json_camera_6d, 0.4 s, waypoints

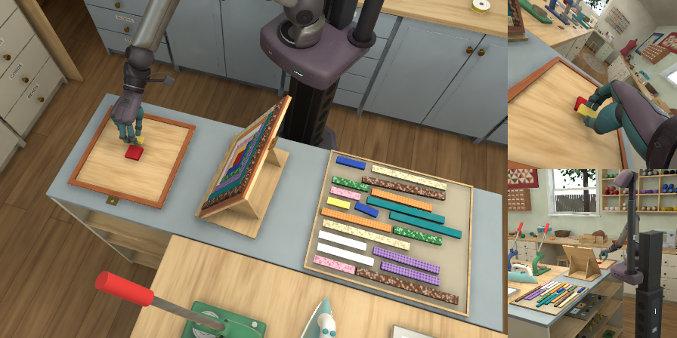R -361 -99 1129, -8 69 72, -29 67 -68, 16, tips 15 30 124, 23 61 126, 6 61 125, -10 43 56, -22 41 51. Base. Camera 1894, 1 -45 -89
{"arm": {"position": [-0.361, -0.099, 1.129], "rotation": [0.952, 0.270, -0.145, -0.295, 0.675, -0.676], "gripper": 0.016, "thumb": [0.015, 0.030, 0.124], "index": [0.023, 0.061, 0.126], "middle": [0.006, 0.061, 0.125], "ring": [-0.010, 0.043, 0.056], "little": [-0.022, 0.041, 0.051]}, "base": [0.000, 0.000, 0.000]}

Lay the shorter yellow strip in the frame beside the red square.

{"arm": {"position": [-0.361, -0.095, 1.143], "rotation": [0.952, 0.270, -0.146, -0.295, 0.675, -0.677], "gripper": 0.002, "thumb": [0.016, 0.040, 0.121], "index": [0.023, 0.055, 0.124], "middle": [0.006, 0.057, 0.124], "ring": [-0.011, 0.044, 0.055], "little": [-0.021, 0.041, 0.051]}, "base": [0.000, 0.000, 0.000]}
